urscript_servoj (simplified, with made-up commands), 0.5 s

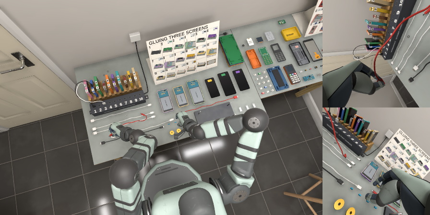R joints 130 27 47 135 50 28 15, 436 -109 112, 1 18 -98, 100 -6 0, 15, tips 13 20 105, 13 58 105, 5 37 62, -8 34 55. L joints 148 -5 32 123 64 -6 9, 450 232 195, -14 60 -79, -97 -23 -1, 0, tips 13 -33 104, 14 -47 105, 6 -38 53, -8 -36 47. Torso joints 696. Base. Camera 243 69 1253, 25 -9 -96, -28 -96 2
right: servoj([2.2628, 0.4695, 0.8266, 2.3570, 0.8694, 0.4869, 0.2617])
right: rq_move(209)
right: set_thumb([0.013, 0.020, 0.105])
right: set_index([0.013, 0.058, 0.105])
right: set_middle([0.005, 0.037, 0.062])
right: set_ring([-0.008, 0.034, 0.055])
left: servoj([2.5865, -0.0900, 0.5653, 2.1534, 1.1156, -0.1092, 0.1649])
left: rq_move(255)
left: set_thumb([0.013, -0.033, 0.104])
left: set_index([0.014, -0.047, 0.105])
left: set_middle([0.006, -0.038, 0.053])
left: set_ring([-0.008, -0.036, 0.047])
set_torso([0.696])
set_base([0.000, 0.000, 0.0000])

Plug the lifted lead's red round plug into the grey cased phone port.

right: servoj([2.2489, 0.4483, 0.8357, 2.3415, 0.8665, 0.4904, 0.3038])
right: rq_move(208)
right: set_ring([-0.008, 0.034, 0.056])
left: servoj([2.6489, -0.0794, 0.6086, 2.0221, 1.1185, -0.2683, 0.1165])
left: set_thumb([0.017, -0.056, 0.093])
left: set_index([0.019, -0.024, 0.093])
left: set_middle([0.006, -0.038, 0.052])
set_base([0.000, 0.000, -0.0002])
